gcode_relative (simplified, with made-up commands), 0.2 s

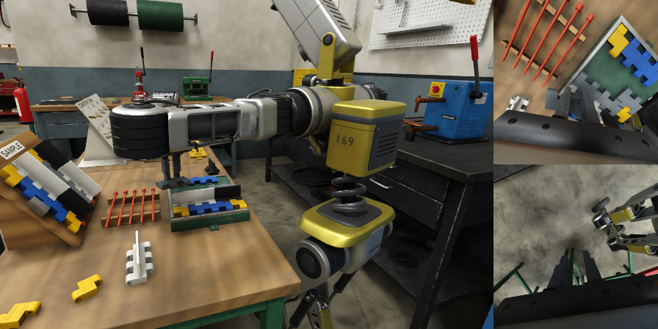R 291 -215 153, 0 0 -100, -91 41 0, 28. L 282 375 111, 0 0 -100, 8 -100 0, 19. Base. Camera -410 651 412, 74 -58 -34, -61 -79 2

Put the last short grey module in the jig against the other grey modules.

T2 G91 G1 X10.7 Y-30.5 Z-2.1 A-0.1 B-0.1 C-7.4 S0.0
